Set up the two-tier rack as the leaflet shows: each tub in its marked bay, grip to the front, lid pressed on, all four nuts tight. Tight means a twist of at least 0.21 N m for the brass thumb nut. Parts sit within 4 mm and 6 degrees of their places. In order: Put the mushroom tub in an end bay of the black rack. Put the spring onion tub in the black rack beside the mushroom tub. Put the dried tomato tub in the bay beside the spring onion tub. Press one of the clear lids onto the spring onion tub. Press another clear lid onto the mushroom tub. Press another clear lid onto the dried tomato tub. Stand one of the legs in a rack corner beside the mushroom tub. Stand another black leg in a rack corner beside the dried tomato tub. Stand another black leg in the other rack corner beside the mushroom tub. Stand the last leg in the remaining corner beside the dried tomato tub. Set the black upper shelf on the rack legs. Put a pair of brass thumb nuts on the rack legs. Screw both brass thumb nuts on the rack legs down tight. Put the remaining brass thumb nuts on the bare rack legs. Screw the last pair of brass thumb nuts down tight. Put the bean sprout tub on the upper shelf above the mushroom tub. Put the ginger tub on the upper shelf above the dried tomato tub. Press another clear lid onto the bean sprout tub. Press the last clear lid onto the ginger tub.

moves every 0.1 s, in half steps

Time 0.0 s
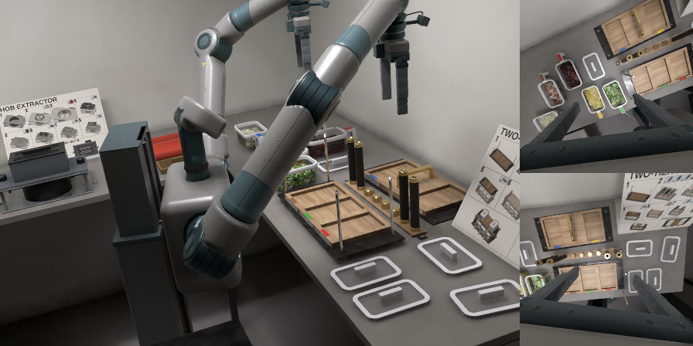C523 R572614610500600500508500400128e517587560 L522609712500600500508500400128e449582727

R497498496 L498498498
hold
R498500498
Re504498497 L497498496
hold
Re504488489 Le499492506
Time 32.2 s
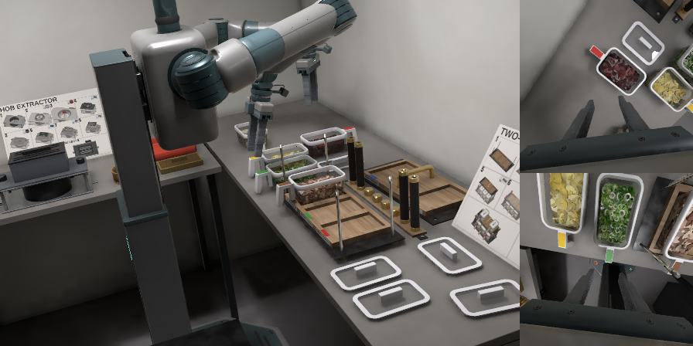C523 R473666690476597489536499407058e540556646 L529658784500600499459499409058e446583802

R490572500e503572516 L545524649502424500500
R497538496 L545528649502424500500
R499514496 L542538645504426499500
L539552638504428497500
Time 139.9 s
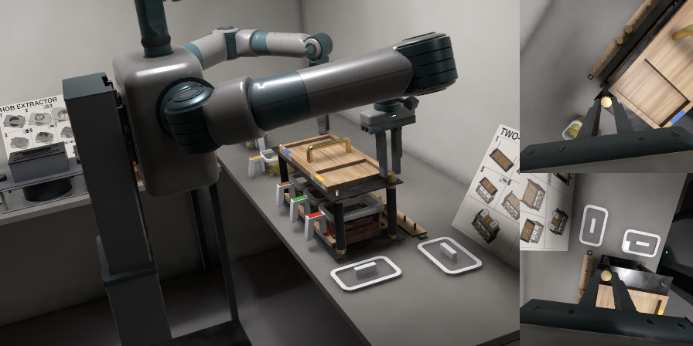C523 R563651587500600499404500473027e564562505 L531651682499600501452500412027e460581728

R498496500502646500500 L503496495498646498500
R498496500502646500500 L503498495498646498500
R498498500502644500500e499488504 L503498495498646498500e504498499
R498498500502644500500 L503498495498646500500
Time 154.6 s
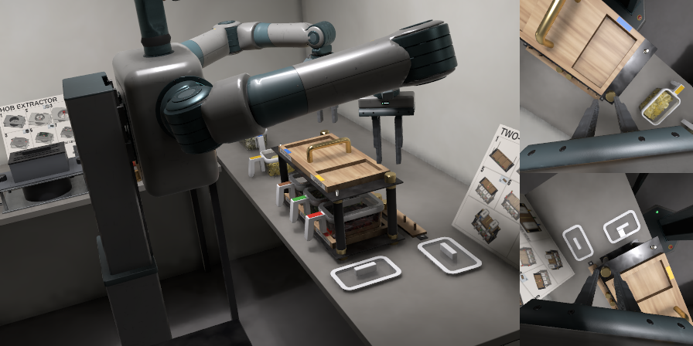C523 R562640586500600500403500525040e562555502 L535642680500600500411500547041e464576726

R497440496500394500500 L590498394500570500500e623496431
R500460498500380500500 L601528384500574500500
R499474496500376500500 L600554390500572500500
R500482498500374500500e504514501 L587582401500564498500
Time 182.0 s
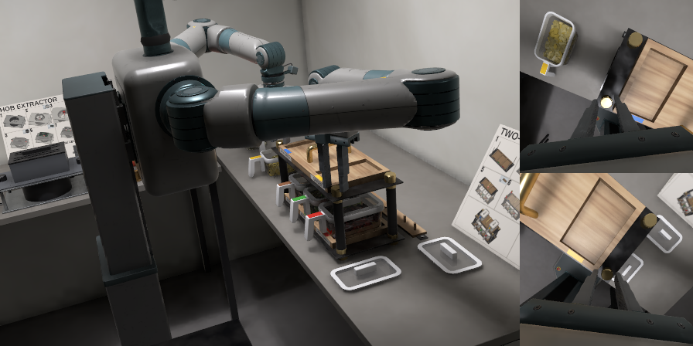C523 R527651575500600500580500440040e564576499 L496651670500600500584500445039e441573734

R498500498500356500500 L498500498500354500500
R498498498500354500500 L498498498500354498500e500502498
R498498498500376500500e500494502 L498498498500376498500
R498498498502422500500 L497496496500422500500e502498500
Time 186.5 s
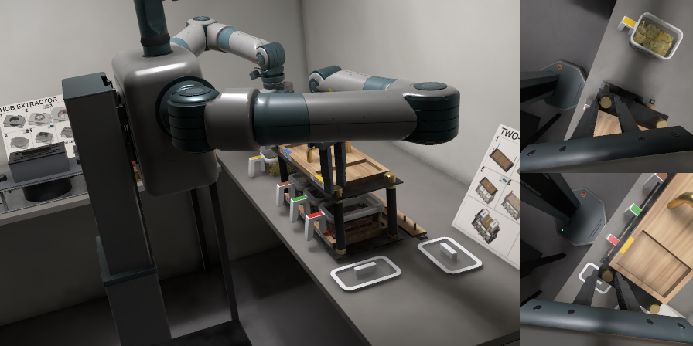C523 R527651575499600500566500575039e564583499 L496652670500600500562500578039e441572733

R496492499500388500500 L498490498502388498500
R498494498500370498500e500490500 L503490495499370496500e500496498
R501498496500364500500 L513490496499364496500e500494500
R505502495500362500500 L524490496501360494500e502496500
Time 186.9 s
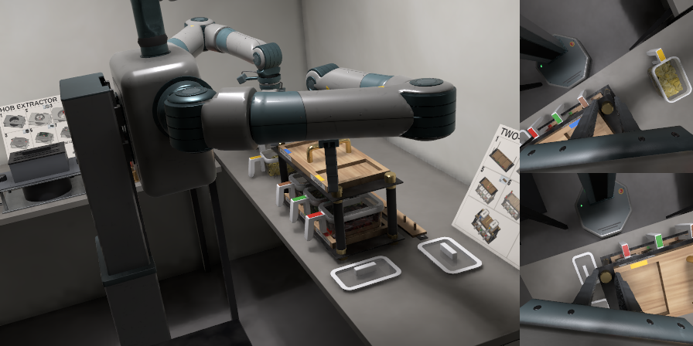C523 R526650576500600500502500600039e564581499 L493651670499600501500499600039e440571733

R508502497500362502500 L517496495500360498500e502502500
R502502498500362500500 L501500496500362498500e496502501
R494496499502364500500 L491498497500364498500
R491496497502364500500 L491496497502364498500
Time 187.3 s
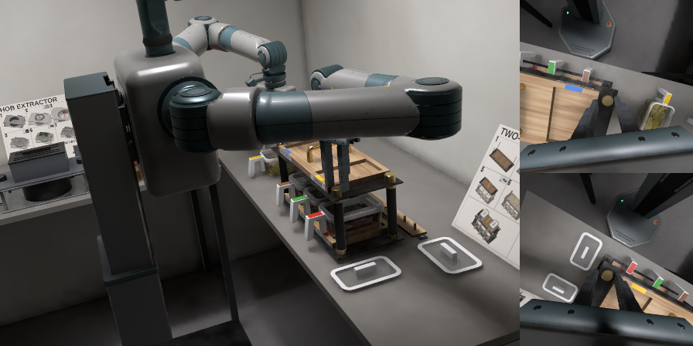C523 R528651575500600499429500570039e564580499 L496651670500600500427500568039e441572733

R496496499502364500500e499496496 L496498499500366500500
R500500498500362500500 L500498498500366500500
R502500498500362500500 L502498498500366500500e502498500
R500498498500362500497 L500498498500366500503
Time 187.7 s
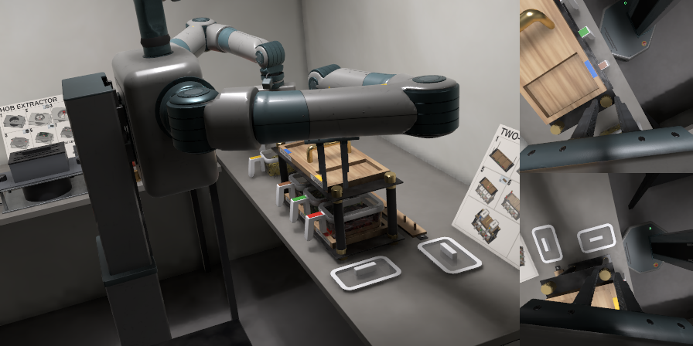C523 R527651575500600500400500497039e564580500 L496651670500600500400500496039e440572734

R501498496500364500500e501490494 L494496501500366500500
R507498491500364500500 L488496504500366500495
R506500489500396500500 L488498504500396500500
R505500491500438500500 L492500501500440500500
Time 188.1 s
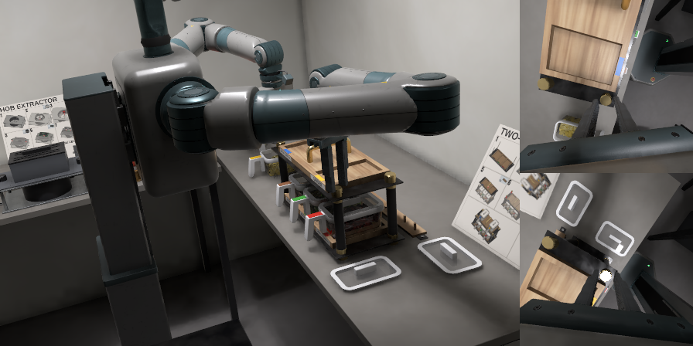C523 R528651574500600500430500428036e564578498 L495650671500600500431500428036e438572734

R501504496 L498502498
R500508498 L500506498
R498512498 L502510498
R498510498500502500464 L500510498500500500464
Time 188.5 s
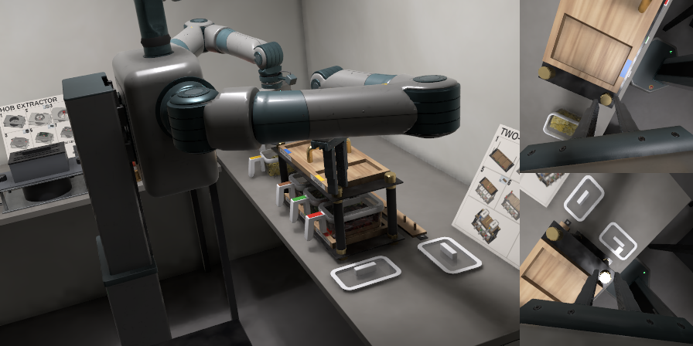C523 R528652574500600500438500421036e564579498 L495652671500600500438500421036e438573734

R497506496 L500506498
hold
R495502495500500500500
hold
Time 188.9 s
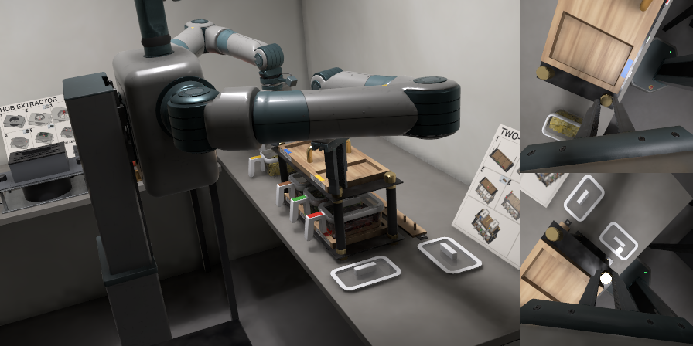C523 R529653574501600500438500422027e564580498 L494653671500600500438500421027e438574734

hold
hold
hold
R493502493500544500500 L502498502502546500500
R492500491500590500500e499506496 L505498503502592500500e506492499
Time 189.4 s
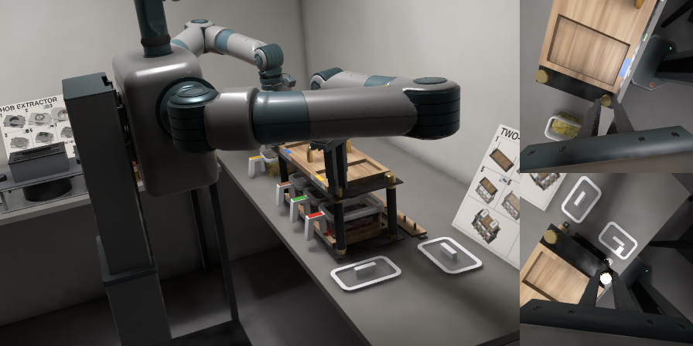C523 R528653574501600500429501430027e564580498 L495653671500600500429500430027e438574734

R490500489500626500500e499510496 L507498503502626500500
R488500490500636502500e498510498 L508498501500636500500
R487502492500640502500e500510498 L508498501500638500500
R487502494500638502500e500510500 L508498499500638500500
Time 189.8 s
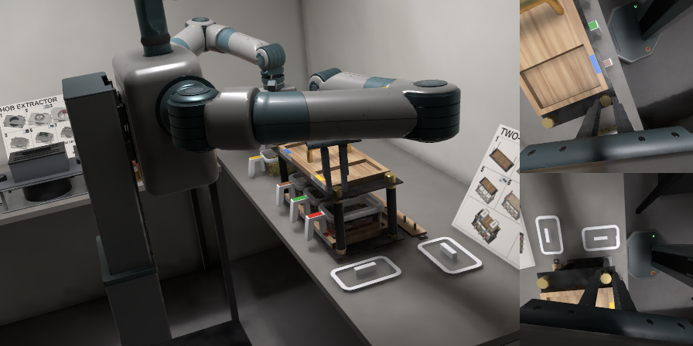C523 R528653574501600500400501501027e564581498 L496653672499600499400499501027e439572734

R489502494498608502500 L508498499502608500500
R491502493498562502514 L506498499502564498515
R491502493498526502509 L504498499502526498509
hold
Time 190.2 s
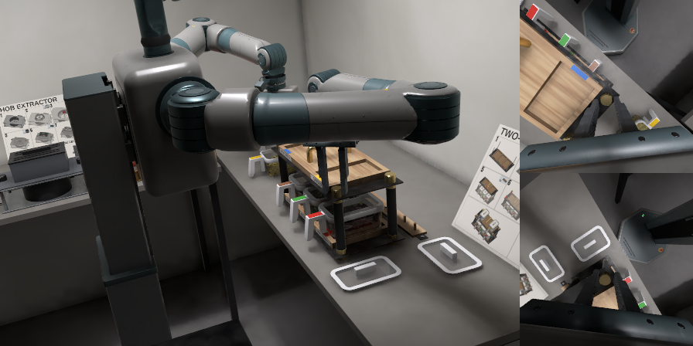C523 R526653574500600500407500538036e564582498 L497653672500600500407500538036e440572734

hold
R500498498500498500500 L498498498500498500500
R502498498500468500500 L496498499500466500500
R504498497500424500500 L494496499500422500500
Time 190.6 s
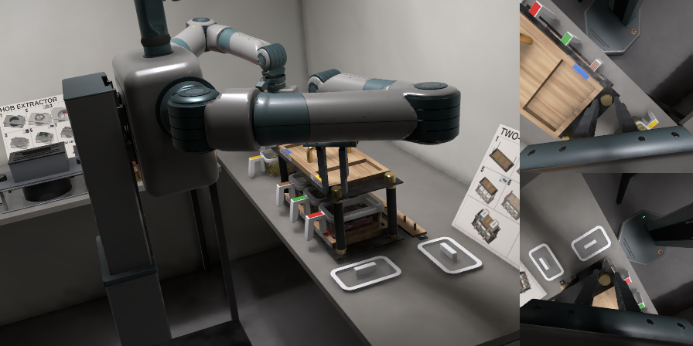C523 R526653573500600499404500529036e564582498 L497653672500600500404500529036e440572734

R506498497500386500500 L491496497500386500500
R506498499500368500500e499490496 L489498498500368500500e498500498
R504498501502362500500 L489498496500364500500
R504498501502360500500 L491498493500362500500
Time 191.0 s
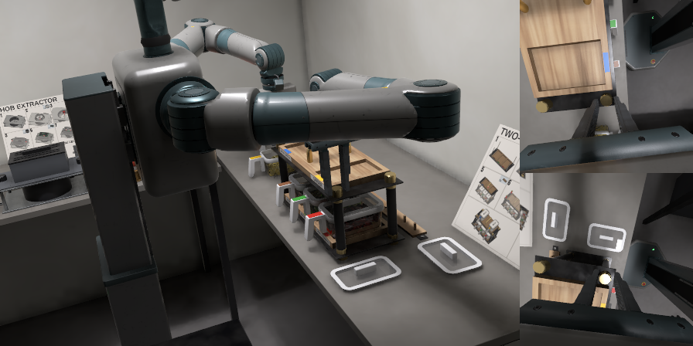C523 R528653574500600500411500455036e564581498 L495653672500600500411500455036e439573734

R504498501500382500500 L493498493500382500500
R504498499500424500500e500490500 L497498494500424500500
R502500498500466500464 L499500496500466502464
L499498496
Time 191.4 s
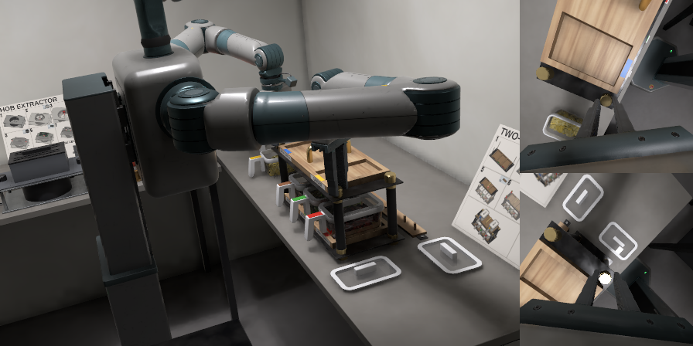C523 R528653574500600500437500422034e564580497 L495653671500600500438500422028e439574734

L500498498500498500500
R495498495
R495498495498520500500 L502498500500520498500
R493498493498564500500 L502498502500564500500e504492499
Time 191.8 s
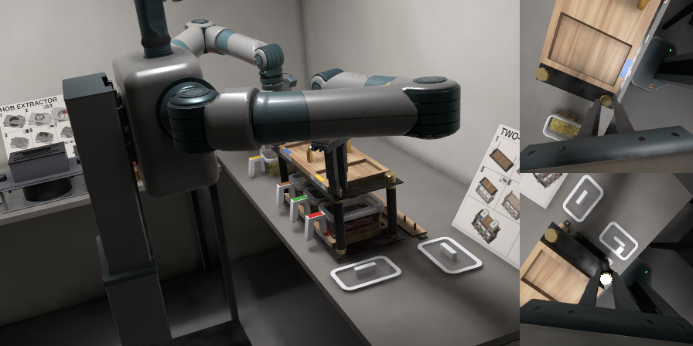C523 R529653574501600500434501425027e564580498 L495653671500600500434499425027e439574734

R490498491500606500500 L504498501500606500500
R489498492500630502500 L506498501500630500500
R487498492500638502500 L508498501500638500500
R487498494500640502500e500512498 L508498499500640498500e510496496
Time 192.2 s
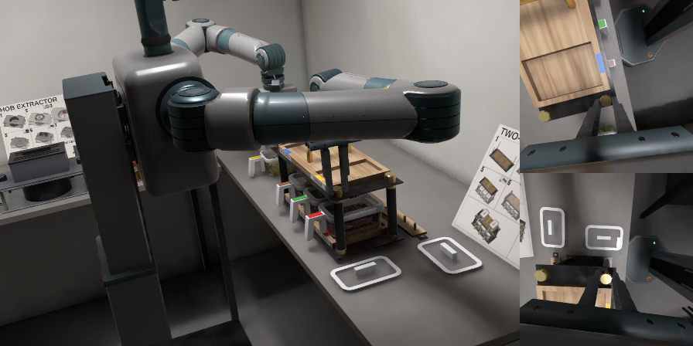C523 R528653574501600500401501488028e564581497 L495653672499600500401499488027e439573734

R487498494500632502500e500506500 L508498499500630498500
R489498496500592502500 L506498499500592498500
R491498495500550502514 L504498499502550498514
R493498497498520500508 L504498497502520498509
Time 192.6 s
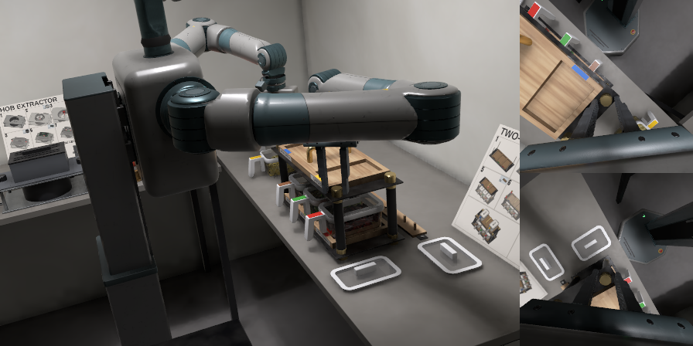C523 R526653573500600500407500536041e564582497 L496653672499600500407499536041e440572734

hold
R498500498
R500500498500490500500 L498498498500492500500
R502500498502450500500 L496498499500452500500
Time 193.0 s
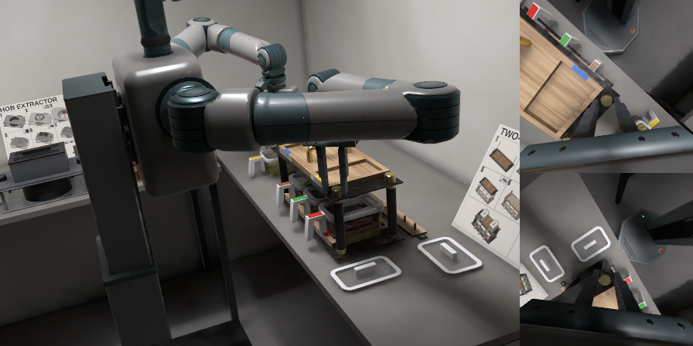C523 R526653573500600499406500535036e564582498 L497653672500600500406500535036e440572733

R504500497502408500500 L494498499500408500500
R506498499500378500500 L491498497500376500500
R506498499500366500500e500490498 L489498498500364500500e496502501
R506498501500362500500 L489498496500362500500e498498500
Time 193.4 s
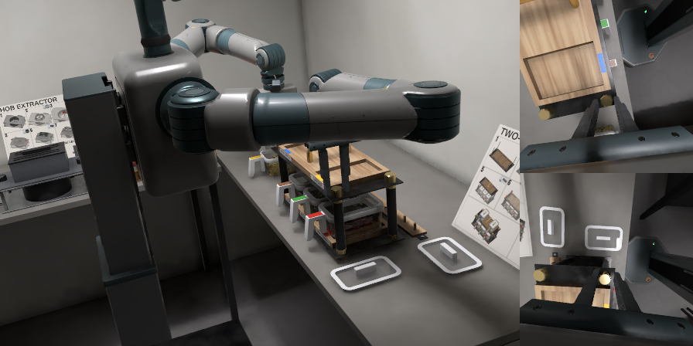C523 R528653574500600500406500467036e564582498 L495653672500600500406500466036e439574734

R504498501500364500500 L491498495500364500500e500496500
R502498502500398500500 L493498495500398500500
R500498500500442500464 L497498496500442500464
hold
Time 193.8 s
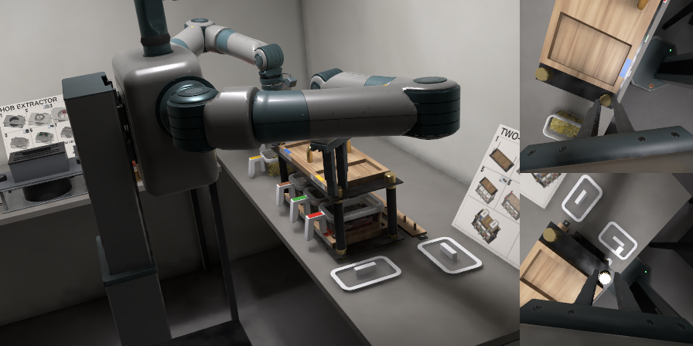C523 R529653575501600500437501422027e564580498 L494653671500600500437500422027e439573734

hold
hold
R495500495500502500500 L500498498502502500500
R493498493500536500500 L502498500502536500500
R492498491500582500500 L504498501500582500500
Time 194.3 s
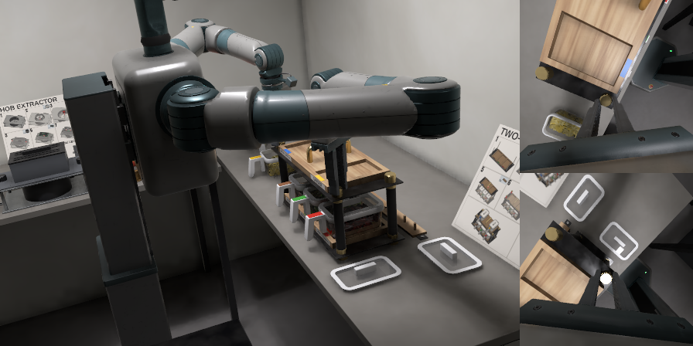C523 R529653574501600500438501422027e564580498 L494653671499600500438499422027e439573734

R490498489500620502500e498508498 L505498503500620500500
R490498489498638502500e500508498 L507498503500636498500
R488500490498642502500e500510498 L506498501502642498500
R487500492498642502500e500508502 L508498499502642498500
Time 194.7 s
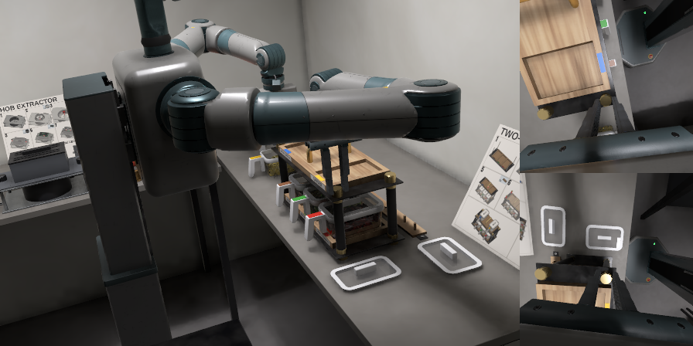C523 R528653574500600500401500486028e564581498 L495653672499600499401499485028e439573734

R487500494500618500500e500510502 L508498497502620498500
R489500496500574500500 L506498497500576500500
hold
R494498499500514502500
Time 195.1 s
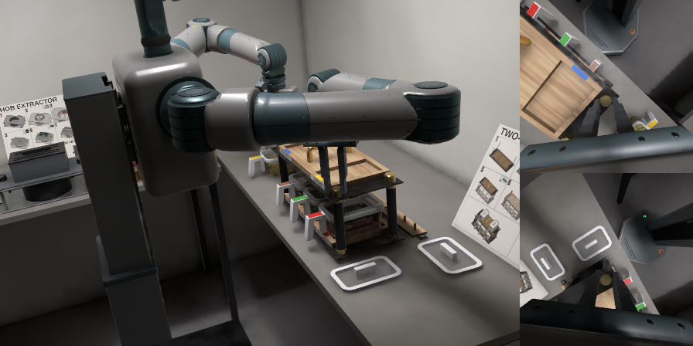C523 R527653573501600500407501536028e564582498 L496653672499600500407499536027e440573734

hold
hold
R496498499500502502514 L502498498500502498515
R496498499500502502509 L502498498500502498509
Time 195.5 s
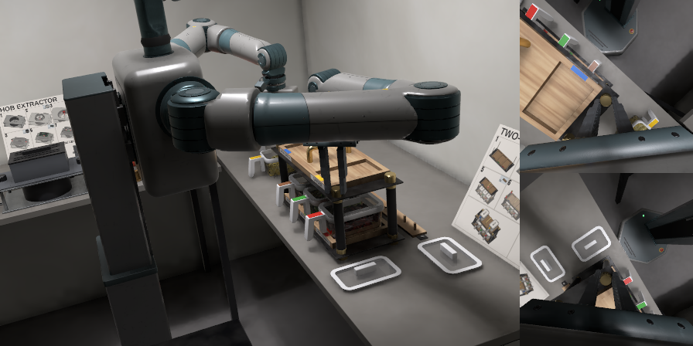C523 R527653573500600499407501537033e564582498 L496653672499600500407499537036e440573734

L500498498
R498500498
R500500498500494500500 L498498498500494500500
R502500498500456500500 L496498499500456500500
